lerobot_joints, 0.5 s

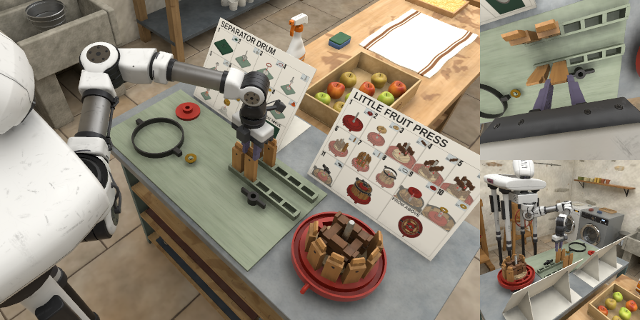R joints -54 106 90 112 76 84 -57, 695 -23 147, 0 0 -100, -1 -100 0, 29. Torso joints 681. Base. Camera 157 -489 931, 48 45 -75, 70 -71 2
{"j1.pos": -54.3, "j2.pos": 105.6, "j3.pos": 90.0, "j4.pos": 112.4, "j5.pos": 75.7, "j6.pos": 83.9, "j7.pos": -56.8, "grip.pos": 26, "t1.pos": 681.4, "forward.pos": 0.0, "left.pos": 0.0, "turn_left.pos": 0.0}

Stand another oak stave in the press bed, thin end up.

{"j1.pos": -43.8, "j2.pos": 107.2, "j3.pos": 82.6, "j4.pos": 108.8, "j5.pos": 71.6, "j6.pos": 91.3, "j7.pos": -35.3, "grip.pos": 0, "t1.pos": 681.9, "forward.pos": -0.1, "left.pos": -0.1, "turn_left.pos": 0.0}
